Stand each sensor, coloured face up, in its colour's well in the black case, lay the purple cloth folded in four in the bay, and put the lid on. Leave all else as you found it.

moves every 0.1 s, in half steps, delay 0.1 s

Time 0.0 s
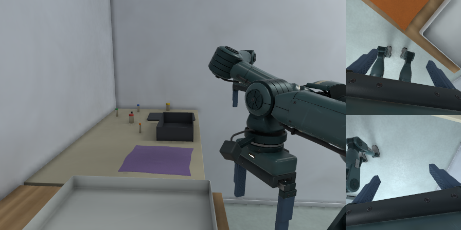C515 R575563520500600501465499594110e540511453 L539575357500600501467499594110e579531293

hold
R500494500 L500494500
R500480500e500482500 L500480500e500482500
R500464500e500464500 L500464500e500464500
R500456500e500456500 L500456500e500456500
R500458500e500458500 L500458500e500458500
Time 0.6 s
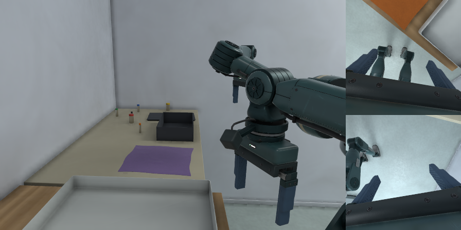C515 R575557520500600501465499594110e540507453 L539569357499600501467499594110e579526293

R500464500e500460500 L500464500e500462500
R500478500e498472501 L500478500e500474500
hold
hold
hold
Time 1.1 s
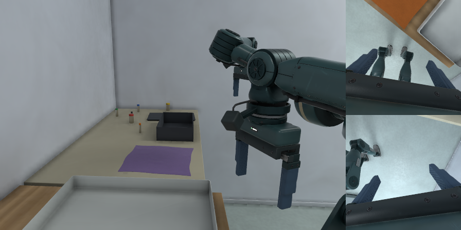C515 R575551520499600501465499594110e540499453 L539563357500600501467499594110e579518293

hold
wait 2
R501496502502500499500
R500492506504498499500
R500486508506498498500e496510499
R501480512509496495500e493516498
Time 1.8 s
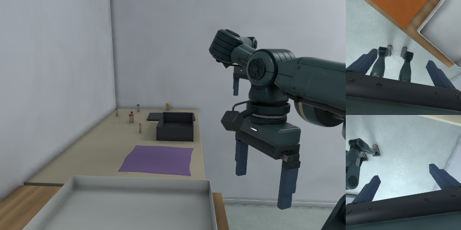C515 R575550521500600502465498594110e540499453 L539563357500600501467499594110e579518293

R501474516511494495500e493514496
R499468517515494494500e490518495
R497462520517492493500e488522495
R495456520518490491500e488524495
R493450521521488488500e488528493
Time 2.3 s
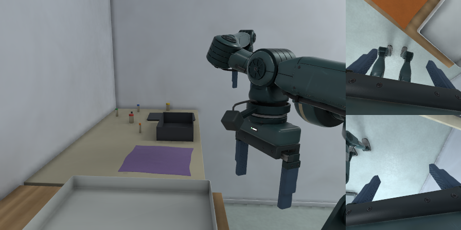C515 R575543524504599513460489591110e538504452 L539563357499600501467499594110e579518293

R487442520523486487500e488532493
R482434518525484485500e488536493
R475430514528480482500e488538493
R467426509529478479500e487542489
R459422503529476477500e488548493
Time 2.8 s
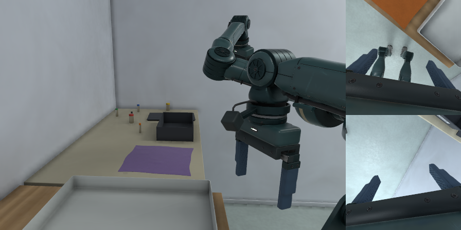C515 R570525530514591538444475579110e534513450 L539563357500600501467499594110e579519293

R448422494530474473500e489556497
R435422485530470466500e490560493
R422428477529468463500e492556488
R411434465530466458500e494564493
R401444452530466454500e498570492
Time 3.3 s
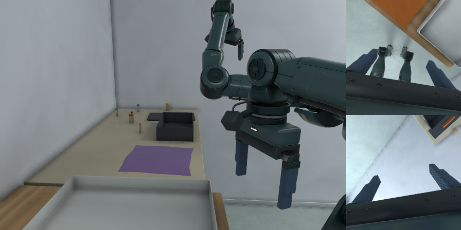C515 R554504526523570567418476553110e531527448 L539563357500600501467499594110e579519293

R392460442529466448500e502572493
R388474435527466442500e507574504
R395482439529472435500e512568521 L500500500
R416484453534482430500e519564538
R442476473538498422500e527550565
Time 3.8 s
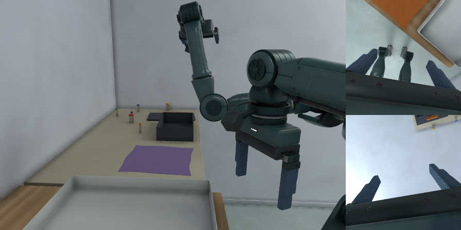C515 R527494511526538589403510524110e532547449 L539563357500600501467499594110e579519293

R466468489542512421500e534538584
R480464495544524423500e542526594
R493460483547538424500e549514598
R513454457554554426500e557508596
R526456418562568432500e564504594
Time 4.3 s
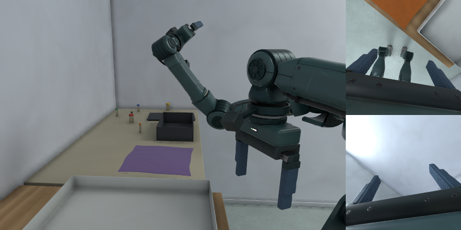C515 R515488505541478589435561545110e543557471 L539563357500600501467499594110e579519293

R531470377569578445500e567496587
R527496347574582460500e566486577
R516532333576578474500e564472569
R510572333579574486500e562462563
R511608343580568498500e560454556
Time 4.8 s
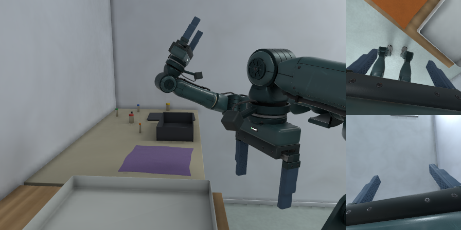C515 R521483475551416516518529594110e561554494 L539563357500600501467499594110e579518293

R515630363582556512500e550446544
R520632390580544525500e536446531
R524616418569532538500e522458519
R521586444554522549500e502470506
R515558465537512556500e491482498
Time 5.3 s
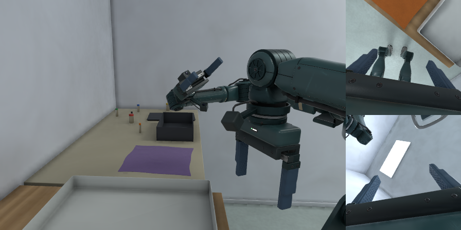C515 R526517438543446428570470564110e572542505 L539563357500600501467499594110e579519293

R512548478524504555500e488492495
R510546485517500553500e486494494
R507544490517498551500e488492495
R502544493517496551500e486492494
R498544499519494551500e488490495
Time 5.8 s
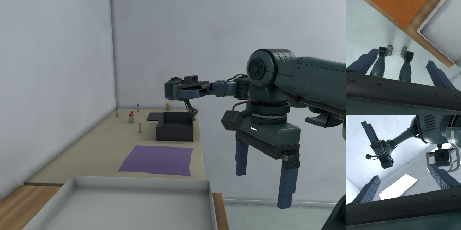C515 R529530432555491417583497556110e570538503 L539563357500600501467499594110e579518293

R493542504518494549500e488488495
R490540509518492547500e491488496
R487538512517490545500e489486497
R482534518519490544500e491486496
R479530521520490542500e493484496 Le500502500
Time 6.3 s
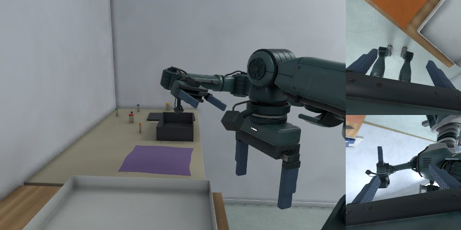C515 R526542433556531423574524563110e566535502 L539563357500600501467499594110e579518293

R478528525520488540500e494484493
R475522530520488540500e495480497 Le500502500
R475520534521488538500e499482498
R473514537521488536500e499482496
R472510539521488531500e497482497
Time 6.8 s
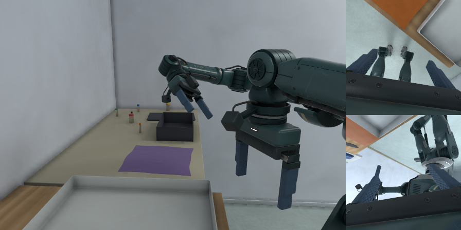C515 R520548440544565438554536576110e565530501 L539563357500600501467499594110e579519293

R472506541523488529500e499478496
R473504543523490529500e502480499
R475498545520490527500e504484501
R478496546521490523500e502484499
R477492544521490521500e499484498
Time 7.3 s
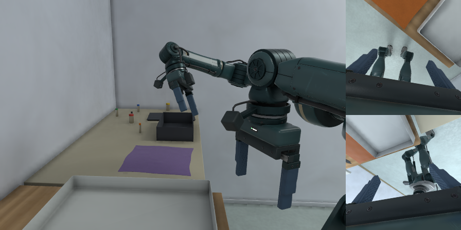C515 R513550451530584456536533587110e565525500 L539563357500600501467499594110e579519293

R479490543520492519500e502484499
R482488545520492517500e504486501
R484488544519494515500e504486501
R485488542518494513500e509484502
R488486539518494513500
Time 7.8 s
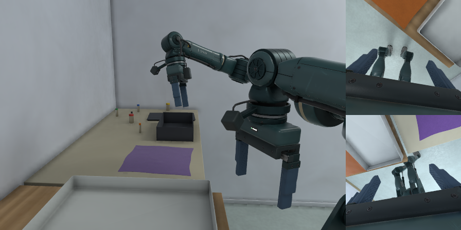C515 R507546464515596477522520595110e566521500 L539563357500600501467499594110e579519293

R490484536516496512500
R492486536513496509500
R493486533513496509500e504486501
R494486529512498507500e509486502
R496486524512498505500e506488500
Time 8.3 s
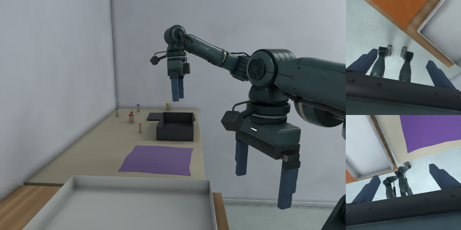C515 R505542474505599491516508598110e568518501 L539563357500600501467499594110e579519293

R496490522510498505500
R497490520507498504500
R498492515507498502500
R497494511505500503500
R498496509502500501500
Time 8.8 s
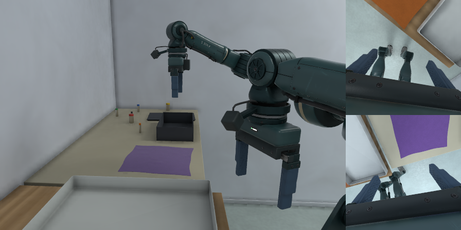C515 R504539480501600500514500599110e568517501 L539563357500600501467499594110e579519293

hold
hold
hold
hold
B500499500
B500497500
